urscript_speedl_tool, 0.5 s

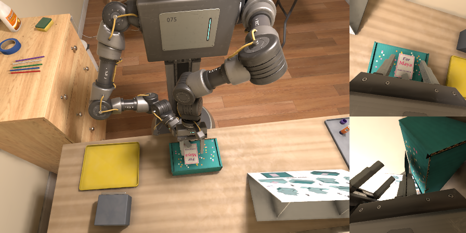R 34 840 333, 58 18 -79, -2 98 20, 0. L 47 784 284, 5 86 -50, -100 0 -10, 66. Base. Camera 1775, -3 87 49, 100 3 0

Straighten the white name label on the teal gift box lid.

speedl(in_tool([0.004, 0.029, 0.007, 0.00, 0.00, 0.00]), a=5) # right
rq_move(255) # right
speedl(in_tool([-0.016, 0.001, 0.046, -0.01, -0.01, 0.01]), a=5) # left
rq_move(227) # left
set_base([0.000, 0.000, 0.000])
